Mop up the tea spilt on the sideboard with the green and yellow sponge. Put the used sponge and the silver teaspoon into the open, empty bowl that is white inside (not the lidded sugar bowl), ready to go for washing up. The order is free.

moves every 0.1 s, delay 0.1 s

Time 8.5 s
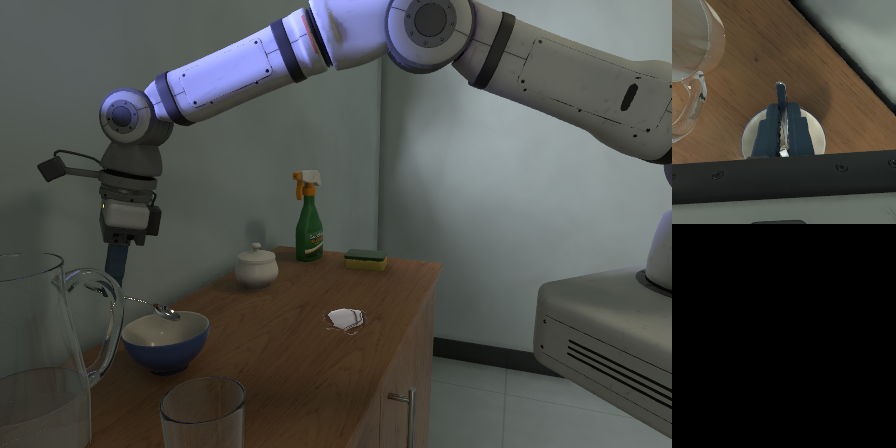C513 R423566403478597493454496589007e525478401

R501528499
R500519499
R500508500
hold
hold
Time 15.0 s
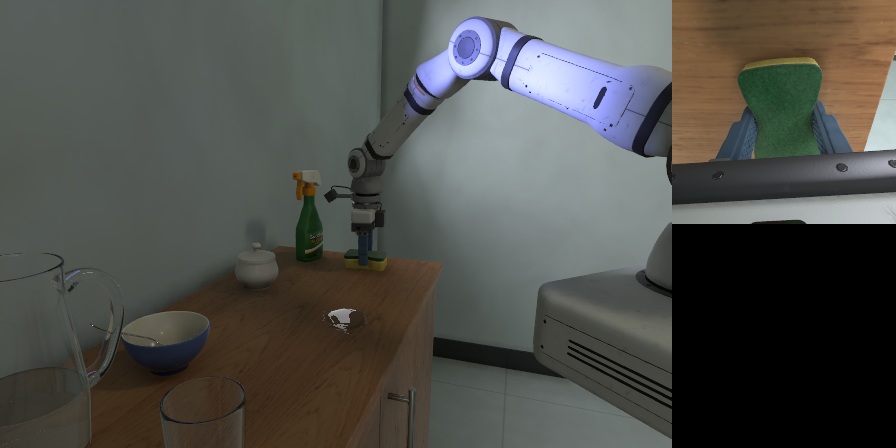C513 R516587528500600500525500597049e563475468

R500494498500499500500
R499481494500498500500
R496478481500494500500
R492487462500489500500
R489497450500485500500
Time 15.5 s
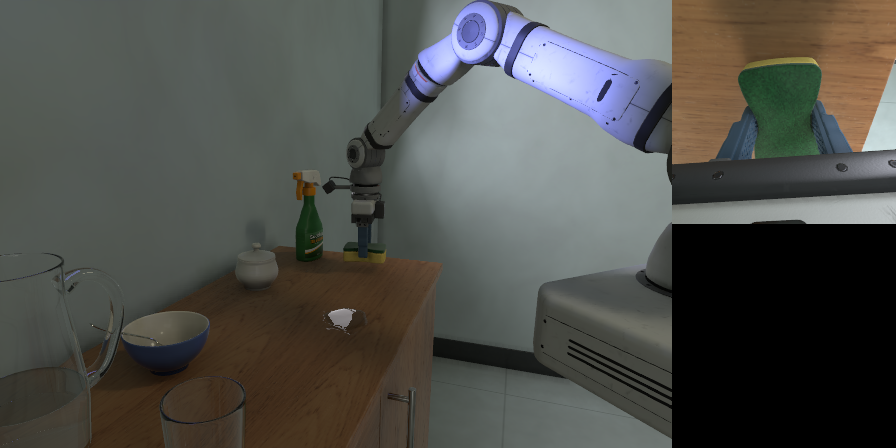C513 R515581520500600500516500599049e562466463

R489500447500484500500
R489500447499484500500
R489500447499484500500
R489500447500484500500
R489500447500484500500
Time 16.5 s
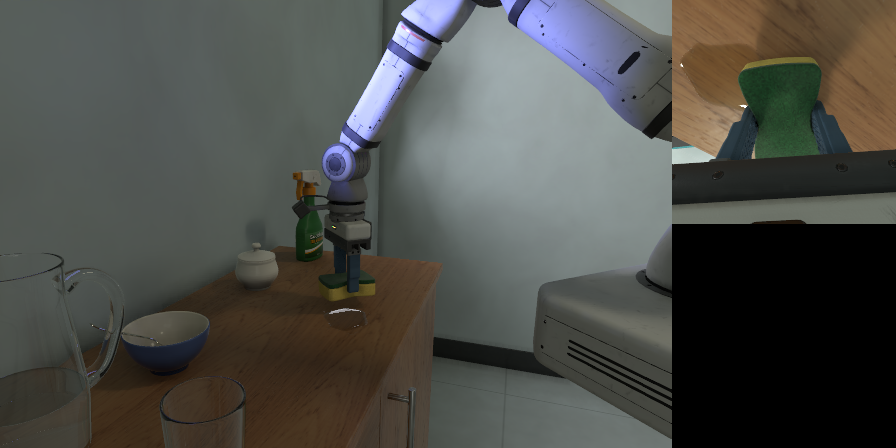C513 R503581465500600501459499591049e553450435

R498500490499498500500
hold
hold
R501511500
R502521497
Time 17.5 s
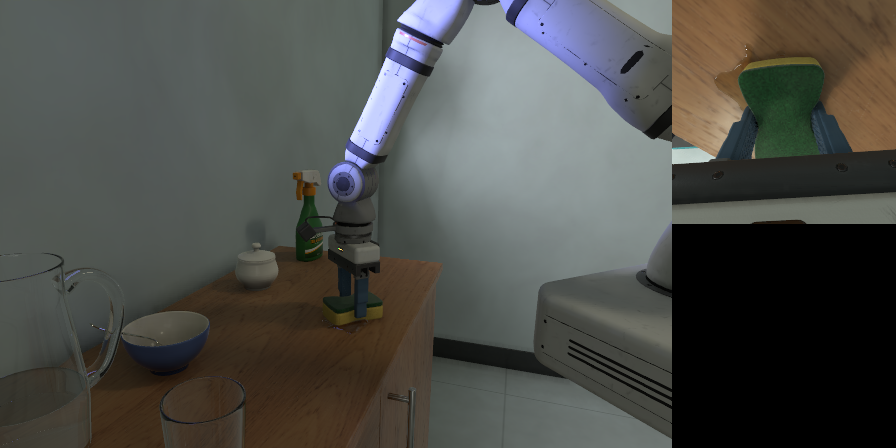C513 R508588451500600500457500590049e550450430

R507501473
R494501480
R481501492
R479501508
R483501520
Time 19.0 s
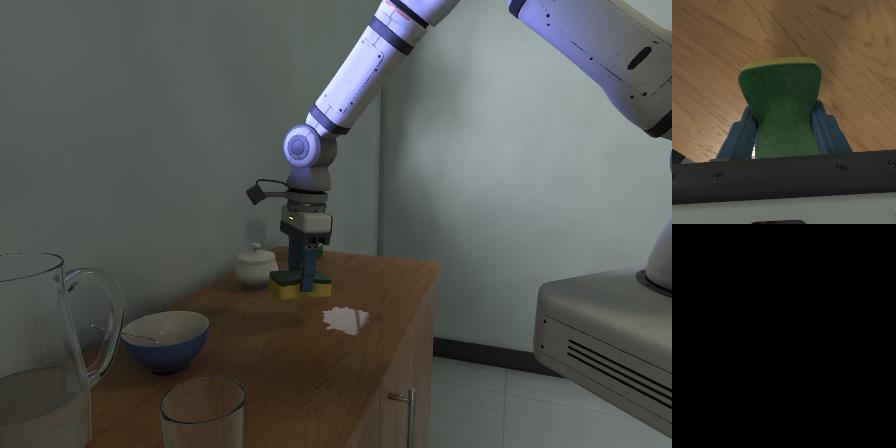C513 R476571441486599494457500590049e547449422

R457488463495501510500
R457488464495500509500
R456488464496500509500
R456488463496501509500
R457487463496501510500
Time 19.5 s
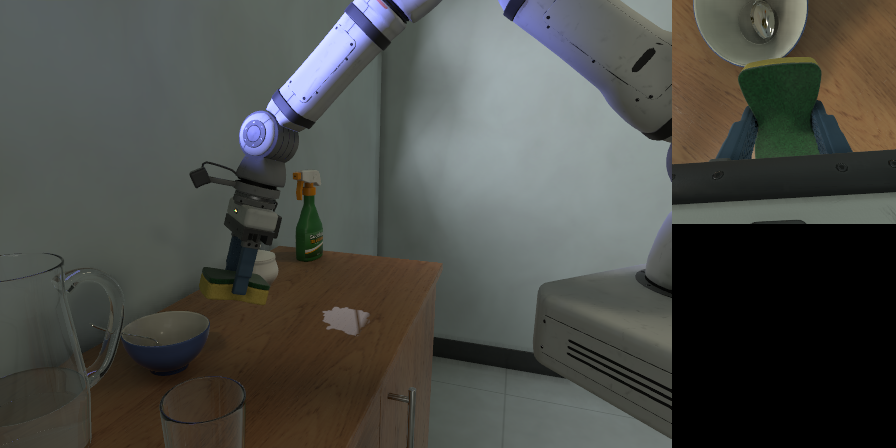C513 R454565423472595487458500591049e542452414

R459488465496501509500
R466490471496500507500
R475493479497500506500
R487496490
R495498497
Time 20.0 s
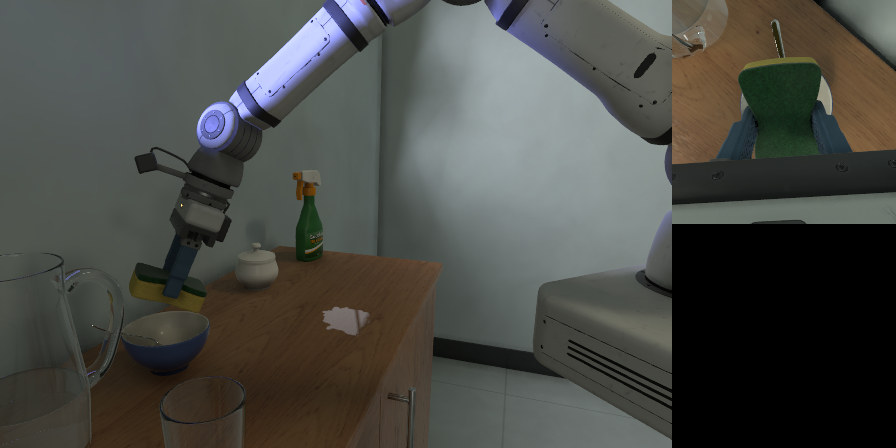C513 R438561409461590482459500591049e538456408

hold
hold
R501510500
R501522500
R500530500
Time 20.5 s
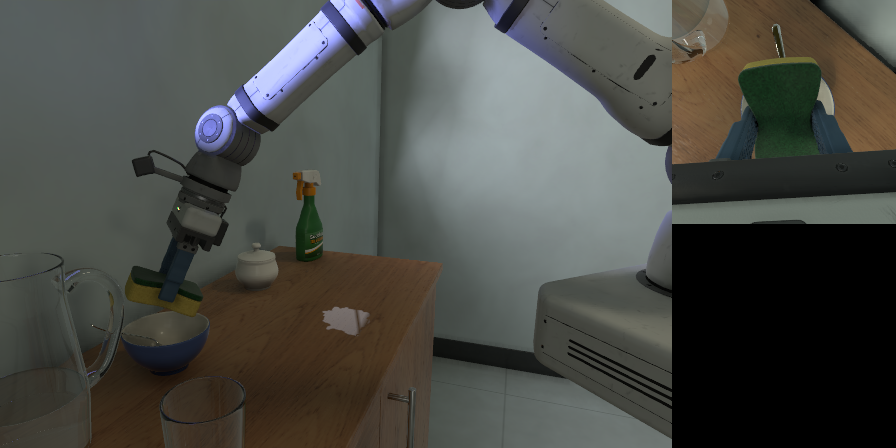C513 R438565409460590482459500591049e536458408

R500531500
R501525500
R500517500
R500508500
R501502500
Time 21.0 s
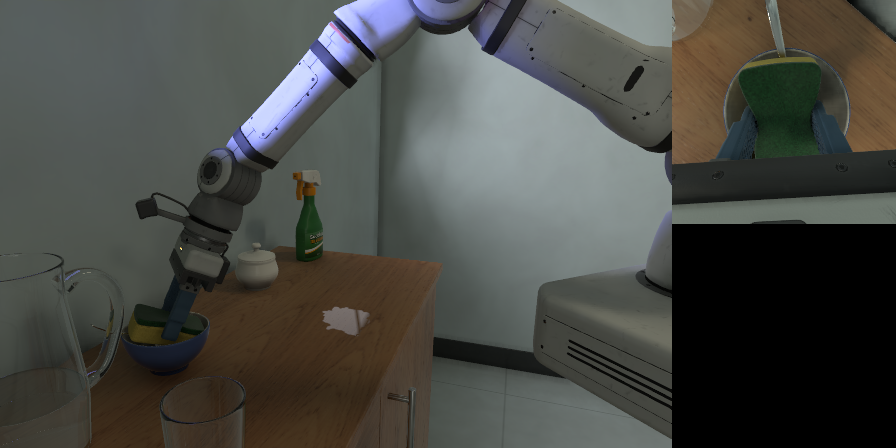C513 R438576409460590482459500591049e532465409

hold
hold
R500500500500500500527
hold
hold
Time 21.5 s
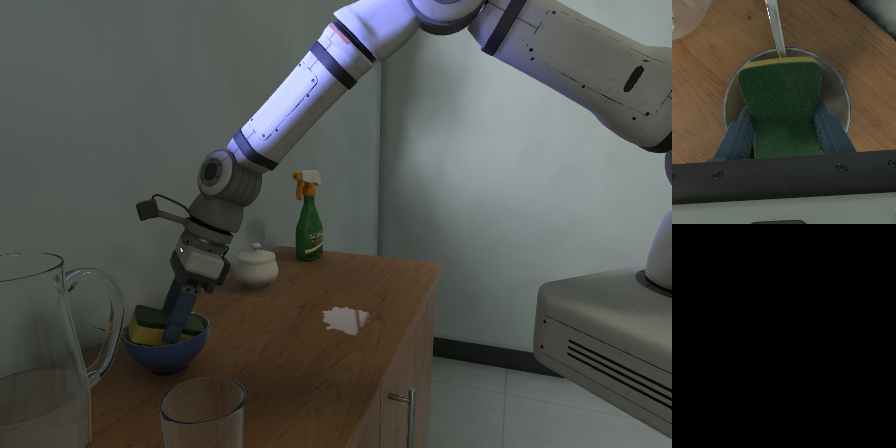C513 R438577409460590482459500591062e532464409

hold
R500500500
hold
R501498500
R504490502
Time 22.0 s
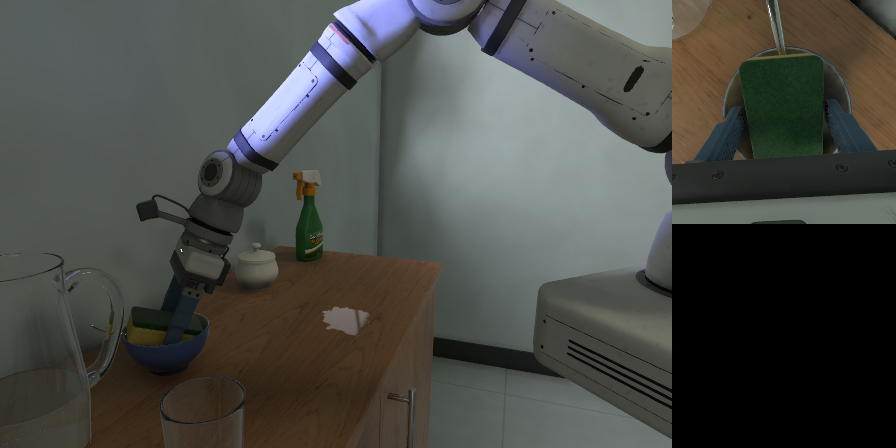C513 R438576409460590482459500591076e532464409

R509480504
R515469504
R519464502
R521462500
R521465499
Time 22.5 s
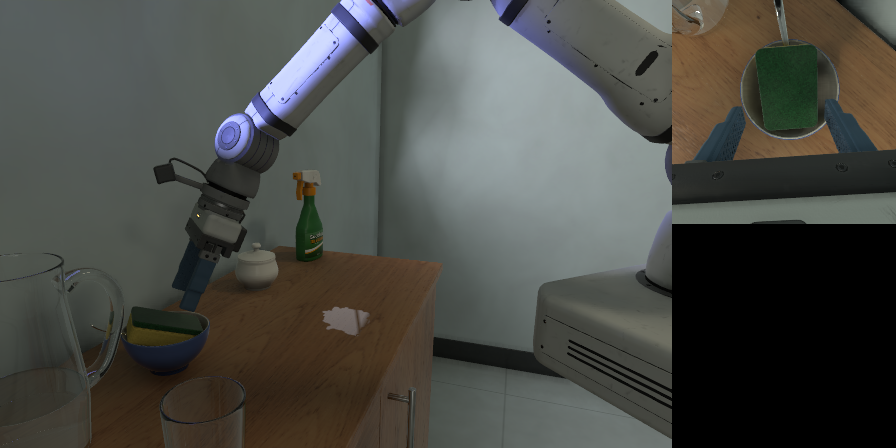C513 R447560411460590482459500591076e542450409

R517472499
R512481499
R506490499
hold
hold
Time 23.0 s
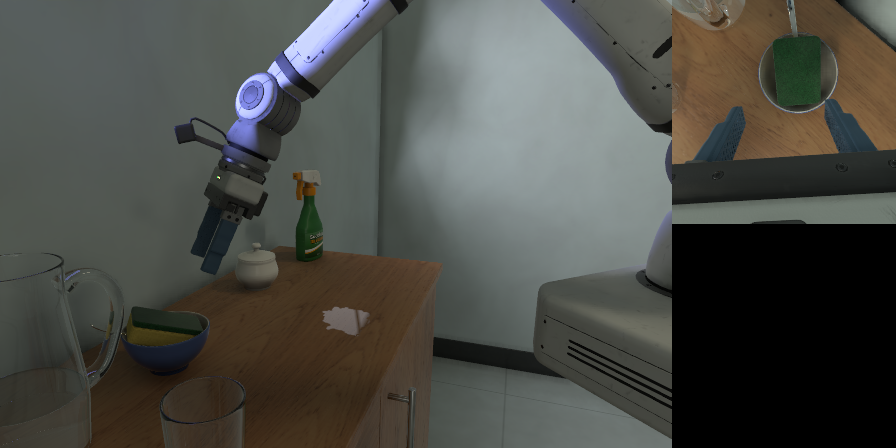C513 R452551410460590482459500591076e549443408

hold
hold
hold
hold
hold
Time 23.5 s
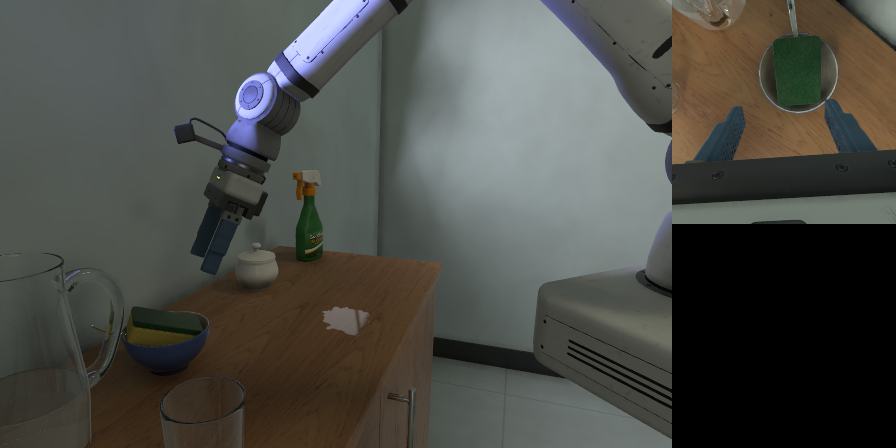C513 R452551410460590482459500591076e549443408

hold
hold
hold
hold
hold
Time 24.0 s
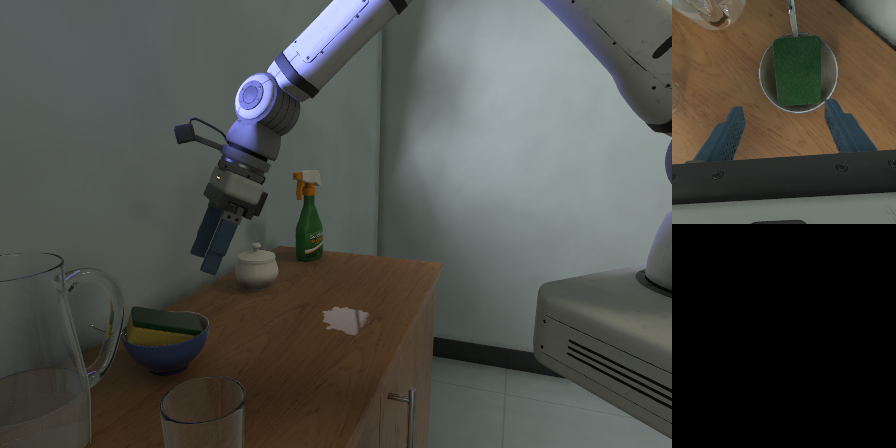C513 R452551410460590482459500591076e549443408

hold
hold
hold
hold
hold
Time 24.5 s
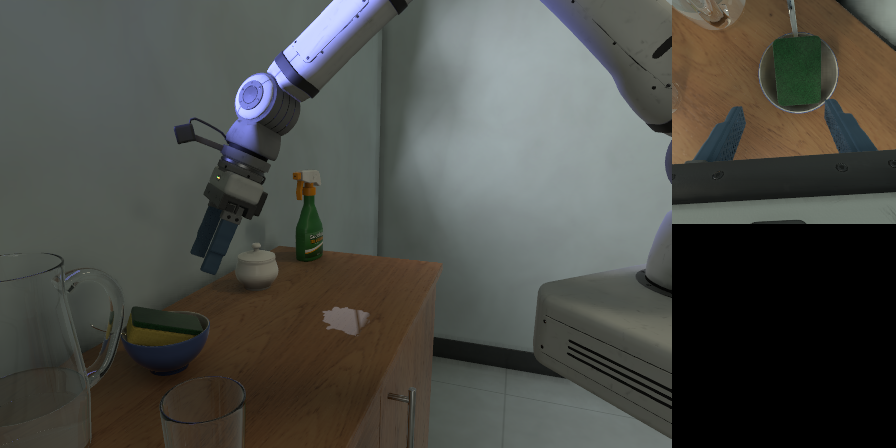C513 R452551410460590482459500591076e549443408

done
